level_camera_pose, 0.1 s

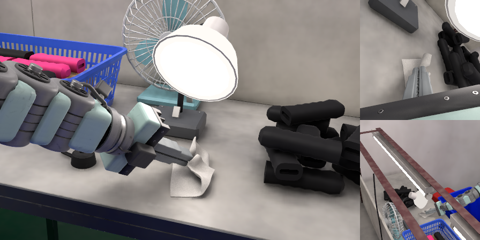R 25 325 602, 69 49 53, 59 -81 -2, 2. Camera 355, 2 39 92, 100 -6 0
R506581401569549553559419498002

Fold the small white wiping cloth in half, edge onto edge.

R505574399573544552553415497004
